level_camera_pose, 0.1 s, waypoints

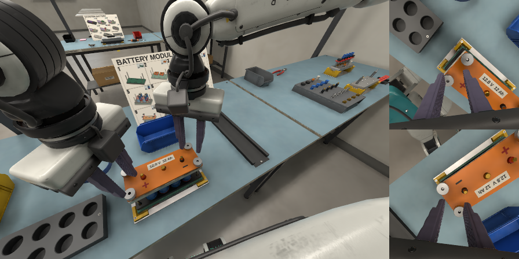R -11 285 220, 0 100 0, -97 0 26, 36. L -155 287 120, 0 100 0, 22 0 98, 36. Base. Camera 426, 0 71 70, 100 0 0
R497571305500600500403500526036 L461572280500600500522500598036 B500500500

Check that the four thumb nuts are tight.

R495576310499600500402499481036 L464576276501600500480500598036
